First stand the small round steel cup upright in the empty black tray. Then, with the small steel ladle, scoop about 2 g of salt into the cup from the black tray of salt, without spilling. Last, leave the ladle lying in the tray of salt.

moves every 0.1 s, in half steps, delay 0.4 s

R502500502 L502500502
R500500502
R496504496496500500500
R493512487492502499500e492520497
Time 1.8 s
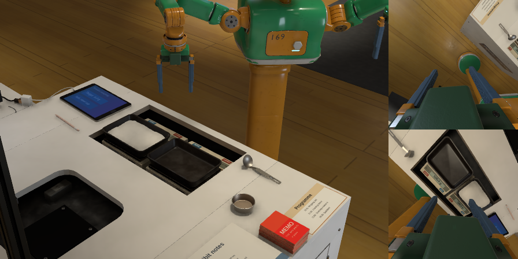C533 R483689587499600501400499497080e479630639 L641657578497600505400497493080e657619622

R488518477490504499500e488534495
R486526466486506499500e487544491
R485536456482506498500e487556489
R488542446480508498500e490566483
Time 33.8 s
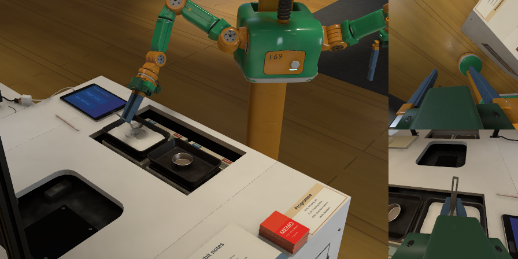C533 R440721598460564435422513561013e486645665 L640675578497600505400497493080e657636621

R498502504492500485500
R498502502492500485500
R498502502492500485500
R498502504493500487500
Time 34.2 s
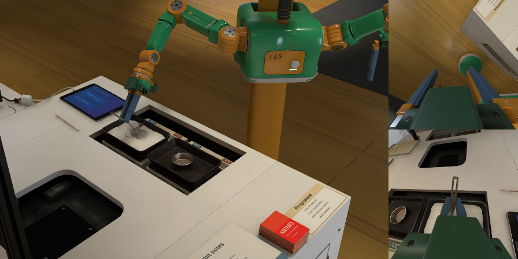C533 R439722599467565431425526560013e487657675 L640675578497600505400497493080e657636621

R500500502495500491500
R500500502497500494500
R500500502497502494500
R502502500
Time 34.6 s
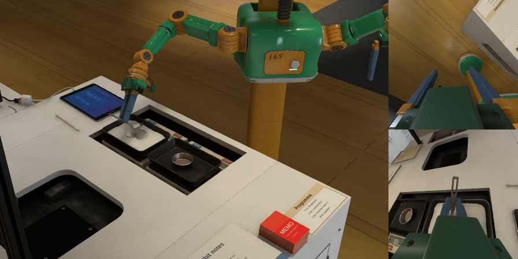C533 R438723600475563427429539558013e488668678 L640675578497600505400497493080e657636621

R502500502498500498500
hold
hold
R502500500
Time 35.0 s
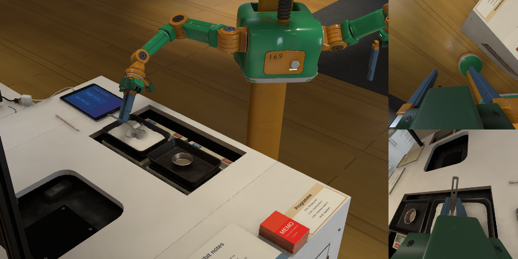C533 R438724600479562425432546557013e488671678 L640675578497600505400498493080e657636621

hold
hold
hold
hold
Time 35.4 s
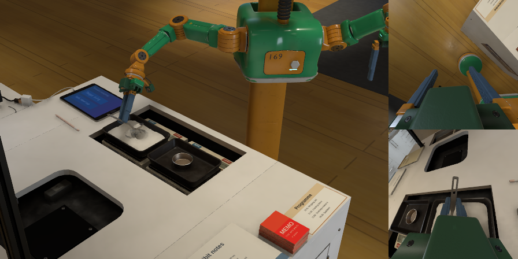C533 R438724600480562424432547557013e489672678 L640675578497600505400498493080e657636621

hold
hold
hold
hold
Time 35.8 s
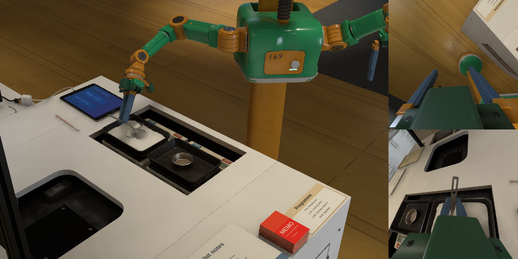C533 R438724600480562424432547557013e488672678 L640675578497600505400498493080e657636621

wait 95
R500500502498500498500
R500500502496500496500
R500500502497500494500
R500500504497500492500
R500500504497500492500
R498500502497500494500
R498498502497500494500
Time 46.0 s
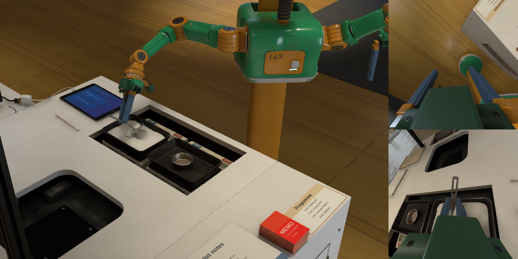C533 R438725600481561423433549556013e488673678 L640675578497600505400498493080e657636621

R500498502496500496500
R500500500498500498500
hold
hold
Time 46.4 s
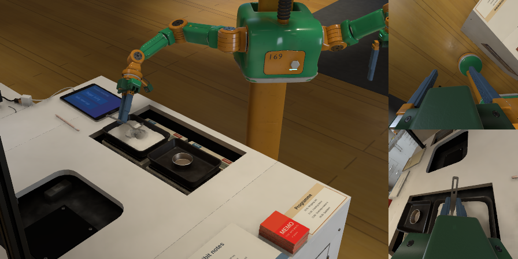C533 R437725600485561422436554554013e488675677 L640675578497600505400498493080e657636621

R502498502
hold
hold
hold
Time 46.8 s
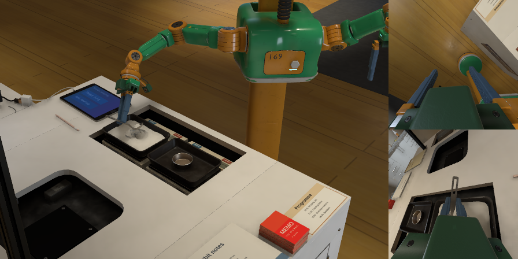C533 R437725600487560421438557554013e488676677 L640675578497600505400498493080e657636621

hold
hold
hold
hold
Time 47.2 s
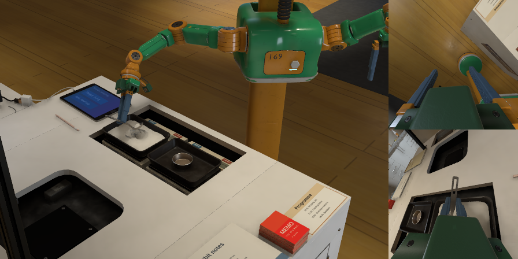C533 R437725600487560421437557554013e488676677 L640675578497600505400498493080e657636621

hold
hold
hold
hold
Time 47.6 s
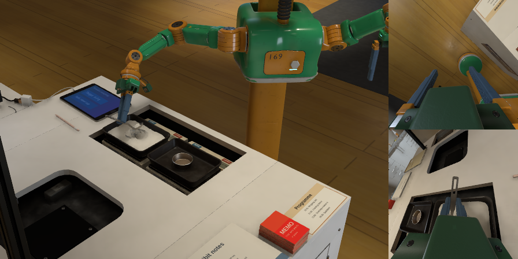C533 R437725600487560421437557554013e488676677 L640675578497600505400498493080e657636621

hold
hold
hold
hold
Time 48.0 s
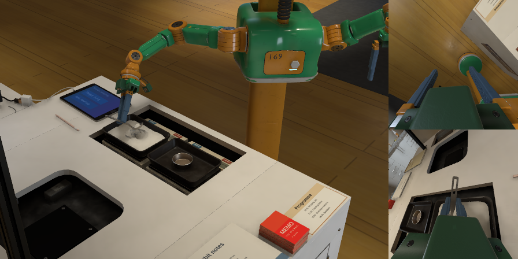C533 R437725600487560421437557554013e488676677 L640675578497600505400498493080e657636621

hold
hold
hold
hold
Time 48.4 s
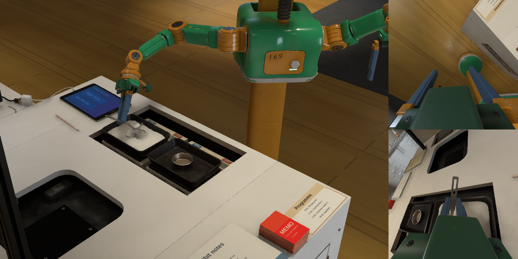C533 R437725600487560421437557554013e488676677 L640675578497600505400498493080e657636621

hold
hold
hold
hold
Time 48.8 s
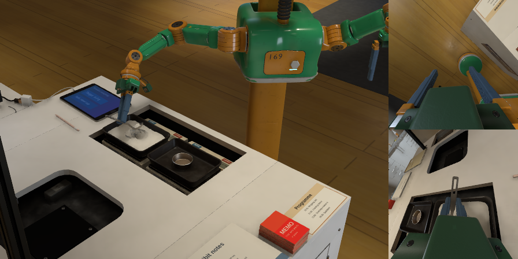C533 R437725600487560421437557554013e488676677 L640675578497600505400498493080e657636621

hold
hold
hold
hold
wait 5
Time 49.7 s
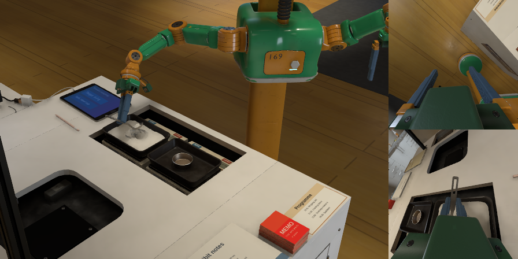C533 R437725600487560421437557554013e488676677 L640675578497600505400498493080e657636621

hold
hold
hold
hold
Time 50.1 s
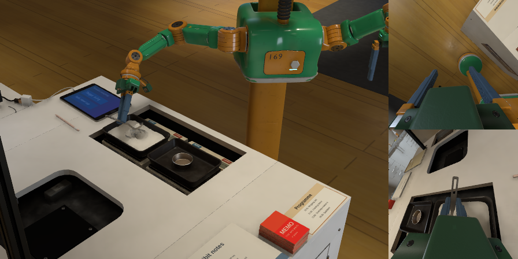C533 R437725600487560421437557554013e488676677 L640675578497600505400498493080e657636621

hold
hold
hold
hold
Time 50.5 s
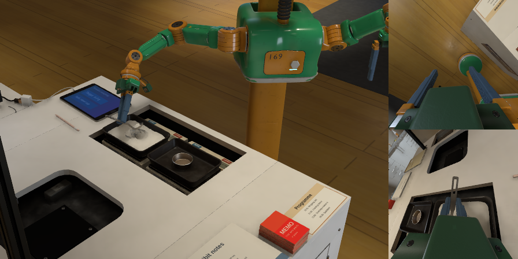C533 R437725600487560421437557554013e488676677 L640675578497600505400498493080e657636621

hold
hold
hold
hold
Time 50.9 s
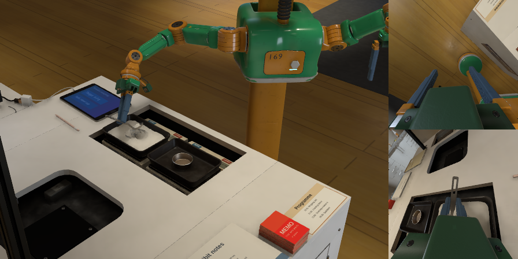C533 R437725600487560421437557554013e488676677 L640675578497600505400498493080e657636621

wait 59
R500500502498500498500
hold
R500500502496500496500
R500500504497500494500
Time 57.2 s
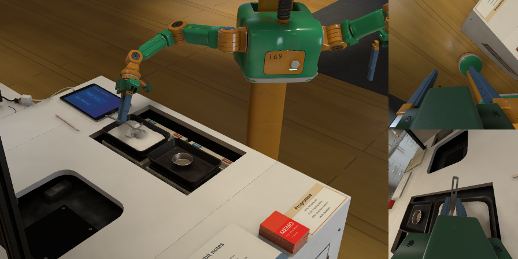C533 R437725600487560421437557554013e488676677 L640675578497600505400498493080e657636621

hold
R502500502498500498500
hold
hold
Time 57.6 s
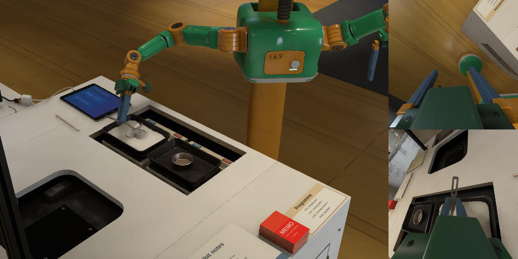C533 R436726600488559420439560552013e488677676 L640675578497600505400498493080e657636621

hold
hold
hold
hold
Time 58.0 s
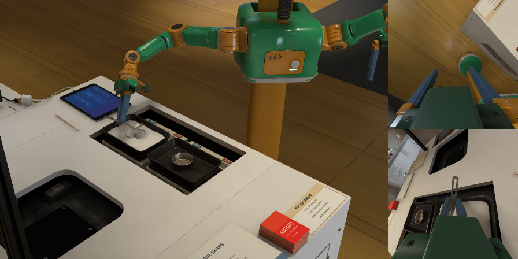C533 R436726600489558419440561552013e487678676 L640675578497600505400498493080e657636621

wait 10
R500498502500500498500
R500498502498500498500
R502500502496500496500
hold
R500500502498500496500
R500498502498500496500
R500498500
hold
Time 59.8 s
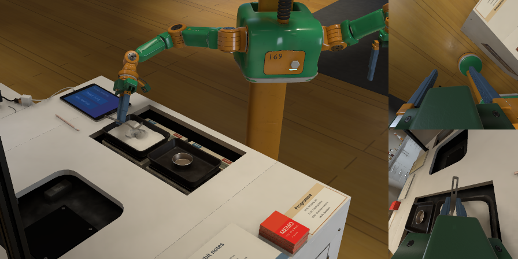C533 R436726601491558419442563551013e487679675 L640675578497600505400498493080e657636621

hold
hold
hold
hold
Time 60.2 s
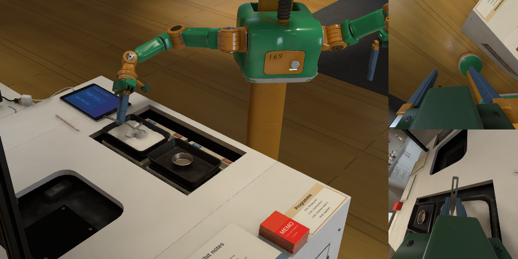C533 R436726601492557418443565551013e487679674 L640675578497600505400498493080e657636621

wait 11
R502498502498500498500
hold
R500500502498500496500
R500500502497500494500
R500500502
R500500502498502498500
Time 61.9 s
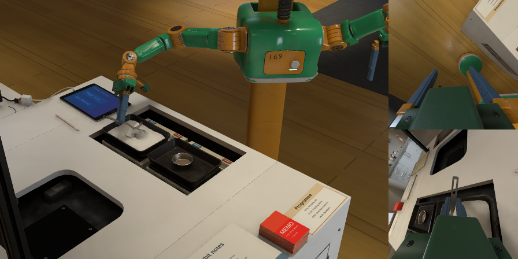C533 R436726601493557418444566550013e487679674 L640675578497600505400498493080e657636621

hold
hold
hold
hold
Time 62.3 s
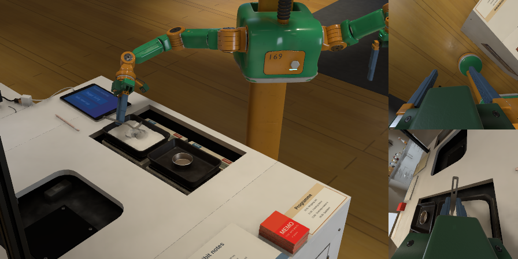C533 R436727601494556417446568549013e486680673 L640675578497600505400498493080e657636621

hold
hold
hold
hold
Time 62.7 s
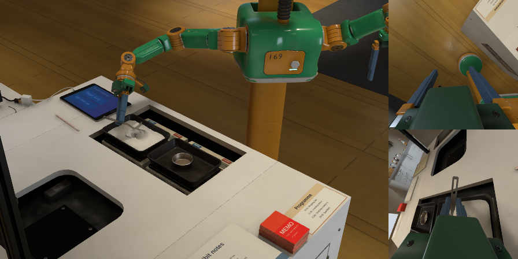C533 R436727601494555417447569549013e486681673 L640675578497600505400498493080e657636621

hold
hold
hold
hold
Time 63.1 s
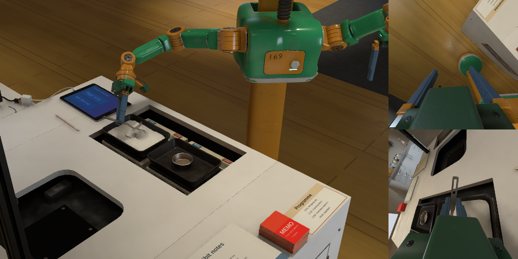C533 R436727601494555417447569549013e486681673 L640675578497600505400498493080e657636621

hold
hold
hold
hold
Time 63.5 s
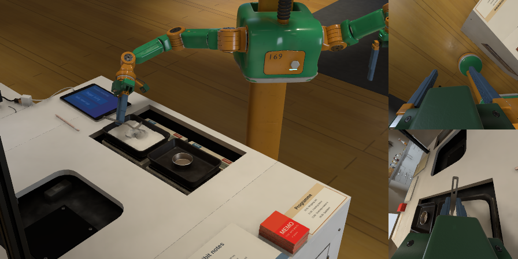C533 R436727601494555417447569549013e486681673 L640675578497600505400498493080e657636621

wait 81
R502500502498498498500
R502500502496498496500
R500500502497500494500
R498500502
R498500502498502498500
hold
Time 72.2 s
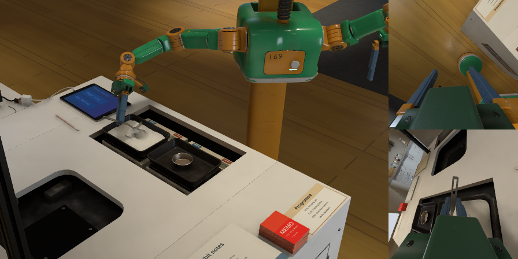C533 R436727601496555416447570548013e486681673 L640675578497600505400498493080e657636621

hold
hold
hold
hold
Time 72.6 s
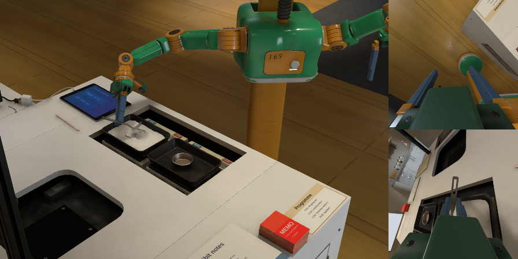C533 R435727601497553415450572548013e486682672 L640675578497600505400498493080e657636621

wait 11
R500498502500498498500
R500500502498498496500
R500500502496500496500
R500500502498502496500
R500500502498502496500
R502498502498500498500
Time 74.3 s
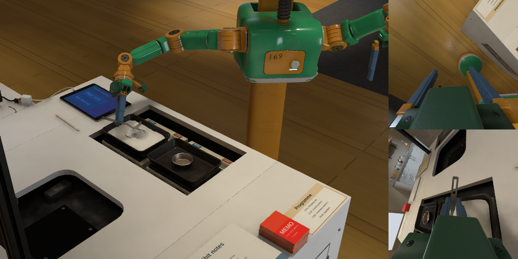C533 R435727601498553415450573547013e485682671 L640675578497600505400498493080e657636621

hold
hold
hold
hold
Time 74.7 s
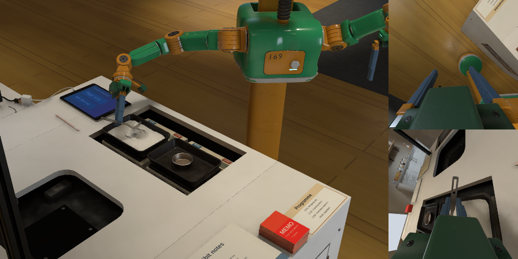C533 R435728601499552414453575546013e485683670 L640675578497600505400498493080e657636621

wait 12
R502500502498500498500
R502502502498500496500
R500500502498500496500
R500500500496500496500
R500500500496500496500
R500500502e503512494
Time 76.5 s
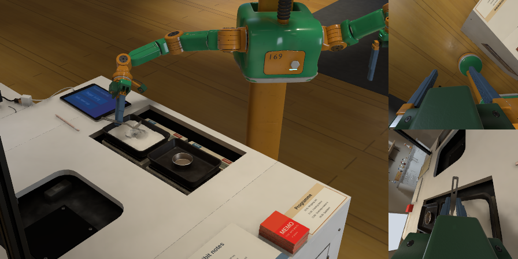C533 R435728601500551414453576546013e485683670 L640675578497600505400498493080e657636621

hold
hold
hold
hold
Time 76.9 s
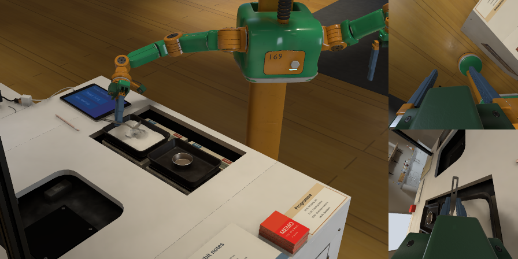C533 R435728601502550413456578544013e484684668 L640675578497600505400498493080e657636621

hold
hold
hold
hold
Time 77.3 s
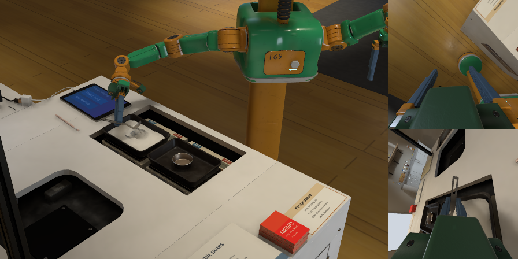C533 R434728601502550413456579544013e484685668 L640675578497600505400498493080e657636621

hold
hold
hold
hold
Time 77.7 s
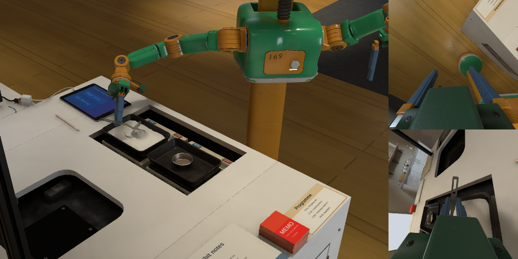C533 R434728601502550413456578544013e484685668 L640675578497600505400498493080e657636621

hold
hold
hold
hold
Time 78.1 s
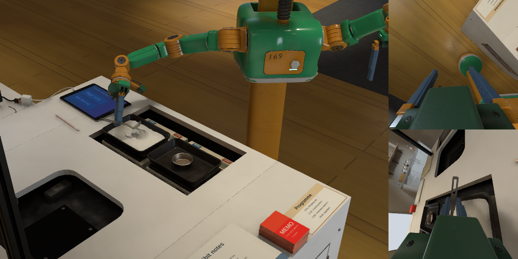C533 R434728601502550413456579544013e484685668 L640675578497600505400498493080e657636621

hold
hold
hold
hold
